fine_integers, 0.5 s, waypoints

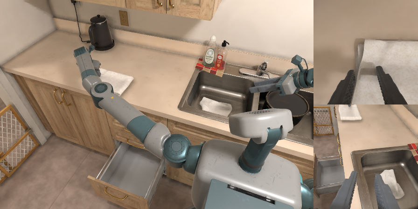R 445 16 1207, 26 72 -64, 94 -34 0, 36. L 539 955 959, 45 18 -88, 20 -97 -10, 44. Camera -374 130 1834, 65 28 -71, 38 -93 -2
44538,1613,120676,-20228,-14242,-9479,3583,53906,95484,95902,-28965,-2540,-7149,4415

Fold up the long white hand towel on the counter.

44559,1601,120666,-20223,-14239,-9480,3583,50175,93536,101422,-28875,-1965,-6633,4415
